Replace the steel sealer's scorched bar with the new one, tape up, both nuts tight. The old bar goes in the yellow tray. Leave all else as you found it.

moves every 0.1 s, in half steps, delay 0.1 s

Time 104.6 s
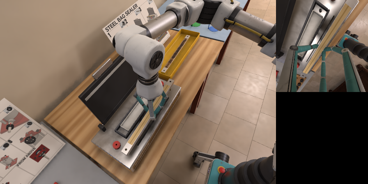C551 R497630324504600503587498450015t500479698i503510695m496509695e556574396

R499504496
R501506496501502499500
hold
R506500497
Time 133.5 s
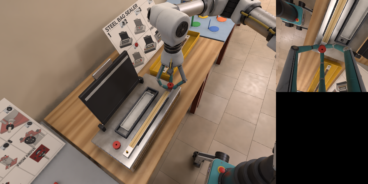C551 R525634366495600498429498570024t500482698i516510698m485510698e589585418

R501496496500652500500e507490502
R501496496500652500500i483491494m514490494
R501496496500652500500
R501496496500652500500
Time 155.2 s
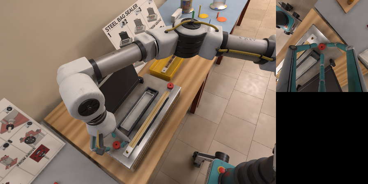C551 R465633305496600495404498529044t500472700i525514699m476515700e532578358

R501532499
hold
R501508496
hold
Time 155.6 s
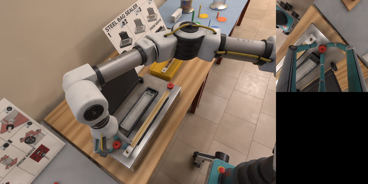C551 R465638305496600495404498529044t500472700i525514699m476515700e532581359

Rt500504500i498499500m502498500
Rt500509500i493497500m507495500
Rt500506500i490495500m510494500
Rt500506500i496498500m505497500
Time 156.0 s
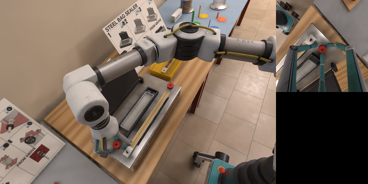C551 R465639305496600495404498529037t500476700i523513699m478513700e532581359

Rt500504500i496498500m504498500
Rt500505499i496498499m505497499
Rt500508497i488493496m512493496
Rt500513495i483490493m518490493
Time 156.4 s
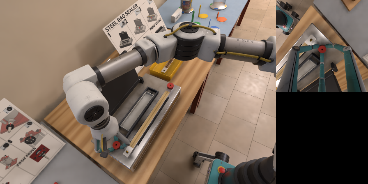C551 R465639305496600495404498529026t500481700i517510700m484510700e532581359

Rt500513495i482489493m518490492
hold
Rm517490493
hold
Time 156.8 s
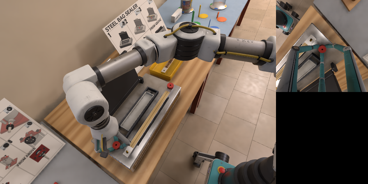C551 R465639305496600495404498529024t500482699i517510699m485509699e532581359

Rm517491494
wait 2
R501486499
R503474497500498500500
R506456494500484500500
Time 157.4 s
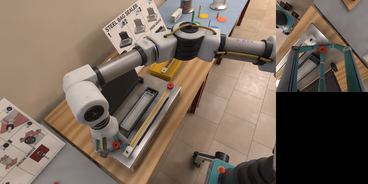C551 R465638305496600495404498529024t500482699i517510699m485509699e532581359

R514448489501468499500
R529452478501446499500
R542464468500430500500
R550480465500418500500
